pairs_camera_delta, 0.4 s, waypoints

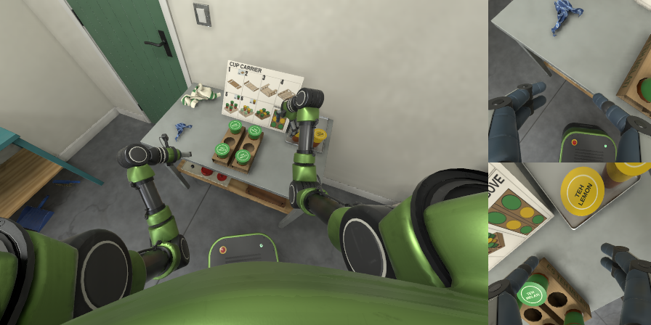R 206 -178 811, 6 44 90, 58 71 -39, 94, tips 0 -56 145, 12 54 147, -12 55 146. L -302 -27 750, -8 0 100, 99 -13 8, 69, tips 0 44 144, 12 -43 145, -12 -42 145. Base. Head -6 60. Camera 1536, 0 -50 -87

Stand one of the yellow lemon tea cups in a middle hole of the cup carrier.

R: position x=+100 y=-24 z=+27 rotation rx=-3.8 ry=+0.2 rz=+7.9 grip=+1 thumb thumb_x=+0 thumb_y=+0 thumb_z=+0 index index_x=+0 index_y=+1 index_z=+0 middle middle_x=+0 middle_y=+0 middle_z=+0 | L: position x=+0 y=+0 z=+0 rotation rx=-0.1 ry=+0.0 rz=+0.0 grip=+1 thumb thumb_x=+0 thumb_y=+0 thumb_z=+0 index index_x=+0 index_y=+0 index_z=+0 middle middle_x=+0 middle_y=+0 middle_z=+0 | base forward=+0 left=+0 turn_left=+0.0 | head pan=-0.1 tilt=-0.1
